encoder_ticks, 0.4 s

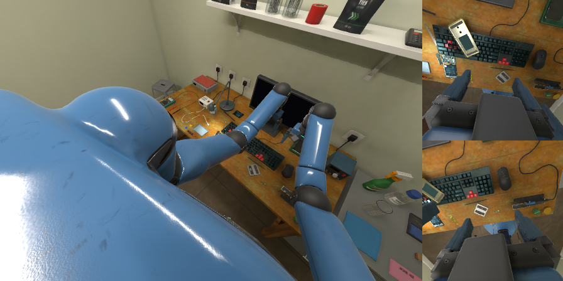R joints -24 51 62 0 -113 24, 637 37 286, 0 0 -100, 0 -100 0, 94. L joints 0 48 64 0 -113 0, 683 216 266, 0 0 -100, 0 -100 0, 94. Torso joints 702. Camera 82 52 868, 41 41 -81, 71 -70 0
1770,2630,2756,2048,758,2326,94,2048,2597,2780,2048,767,2048,94,702

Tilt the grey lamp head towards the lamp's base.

1770,2632,2766,2048,746,2326,94,2048,2601,2787,2048,756,2048,94,685
